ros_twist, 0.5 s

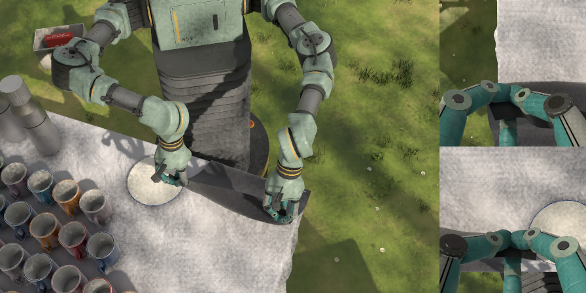R 576 -135 222, 15 -8 -99, -86 -51 -9, 0, tips 0 -9 143, 4 2 142, -7 4 142. L 725 116 223, 30 -18 -94, -3 -98 17, 0, tips 0 1 145, 7 -5 143, -5 -9 145. Camera 1193 -54 1278, -56 4 -83, 15 99 -5

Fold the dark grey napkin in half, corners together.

right_twist: {linear: {x: 0.001, y: -0.001, z: 0.000}, angular: {x: 0.00, y: 0.00, z: 0.00}}
right_gripper: {position: 0.020}
right_thumb: {thumb_x: 0.000, thumb_y: 0.000, thumb_z: 0.000}
right_index: {index_x: 0.000, index_y: 0.000, index_z: 0.000}
right_middle: {middle_x: 0.000, middle_y: 0.000, middle_z: 0.000}
left_twist: {linear: {x: 0.000, y: -0.002, z: -0.001}, angular: {x: -0.01, y: 0.00, z: 0.00}}
left_gripper: {position: 0.031}
left_thumb: {thumb_x: 0.000, thumb_y: 0.000, thumb_z: 0.000}
left_index: {index_x: 0.000, index_y: 0.000, index_z: 0.000}
left_middle: {middle_x: 0.000, middle_y: 0.000, middle_z: 0.000}
